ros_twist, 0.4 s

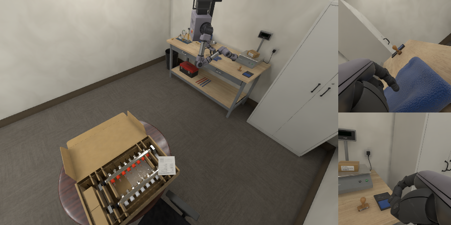R 425 -220 448, 24 50 -83, 97 -13 20, 0, tips 33 78 94, 26 110 121, 5 40 64, -11 37 59, -27 36 54. L 410 394 188, 34 -27 -90, -55 72 -42, 33, tips 15 -13 124, 24 -80 125, 5 -43 74, -11 -40 66, -27 -38 59. Base. Camera -455 -1856 1338, 4 66 -75, 100 -5 1

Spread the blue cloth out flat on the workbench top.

right_twist: {linear: {x: 0.000, y: 0.000, z: 0.000}, angular: {x: 0.00, y: 0.00, z: 0.00}}
right_gripper: {position: 0.000}
right_thumb: {thumb_x: 0.000, thumb_y: 0.000, thumb_z: 0.000}
right_index: {index_x: 0.000, index_y: 0.000, index_z: 0.000}
right_middle: {middle_x: 0.000, middle_y: 0.000, middle_z: 0.000}
right_ring: {ring_x: 0.000, ring_y: 0.000, ring_z: 0.000}
right_little: {little_x: 0.000, little_y: 0.000, little_z: 0.000}
left_twist: {linear: {x: -0.004, y: 0.000, z: 0.087}, angular: {x: 0.09, y: 0.10, z: 0.02}}
left_gripper: {position: 0.032}
left_thumb: {thumb_x: 0.000, thumb_y: 0.000, thumb_z: 0.000}
left_index: {index_x: -0.001, index_y: 0.002, index_z: -0.001}
left_middle: {middle_x: 0.000, middle_y: 0.000, middle_z: 0.000}
left_ring: {ring_x: 0.000, ring_y: 0.000, ring_z: 0.000}
left_little: {little_x: 0.000, little_y: 0.000, little_z: 0.000}
cmd_vel: {linear: {x: 0.000, y: 0.000}, angular: {z: 0.000}}
